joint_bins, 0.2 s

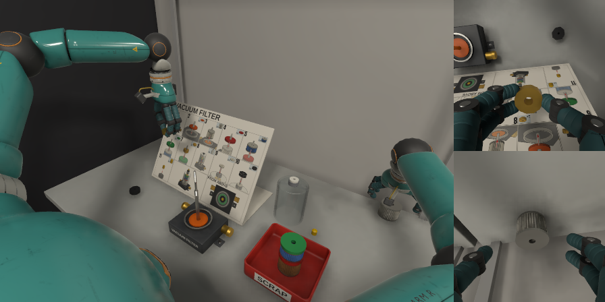R joints 89 64 -57 62 68 -69 -55, 726 -411 83, 49 -13 -86, 26 97 0, 90, tips 0 -54 145, 12 53 147, -12 53 147. L joints 146 69 -114 87 -56 87 111, 521 245 239, -1 0 -100, 29 96 0, 23, tips 0 21 145, 12 -20 146, -12 -19 146. Torso joints 428. Base. Camera 0 -261 563, 76 43 -50, 49 -87 0

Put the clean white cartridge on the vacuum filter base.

127 123 127 120 127 132 125 157 128 135 128 128 124 128 128 124 128 128 128 128 128 128 128 128 18 128 128 128 128 128 128 128 128 128 128 128 128 128
